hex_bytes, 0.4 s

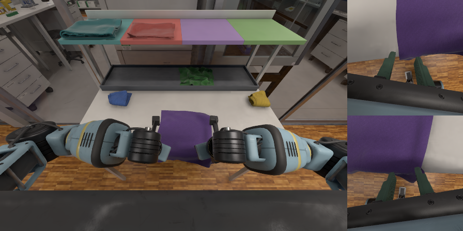R 128 469 205, -1 92 38, 96 -10 25, 40. L -68 469 205, 0 93 38, 93 14 -34, 40. Base. Head 0 52. Camera 1347, 0 78 62, 100 0 0

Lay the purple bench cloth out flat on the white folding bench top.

8188027EF7FA7E573FA3080E7C87E38047E28A3A38800800800800800
